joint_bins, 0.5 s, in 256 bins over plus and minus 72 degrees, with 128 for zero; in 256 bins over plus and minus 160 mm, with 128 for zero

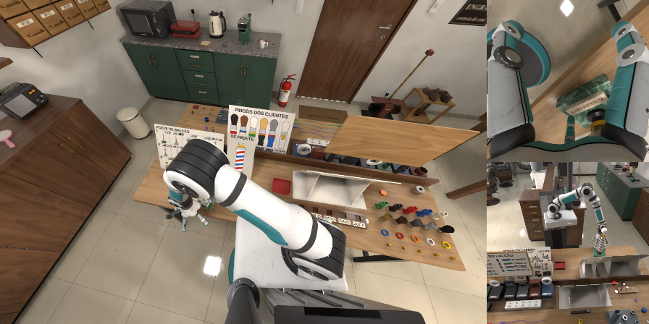R joints -68 53 104 -3 22 91, 254 465 42, 2 0 -100, 94 -34 2, 158, tips 0 -98 142, 93 -30 142, 58 80 142, -52 84 141, -93 -30 142. Torso joints 804. Base. Camera 11 193 936, 54 2 -84, 3 -100 0

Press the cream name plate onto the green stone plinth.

126 123 130 122 130 134 255 128 133 130 123 130 131 123 120 131 128 120 131 135 130 131 128 128 128 128
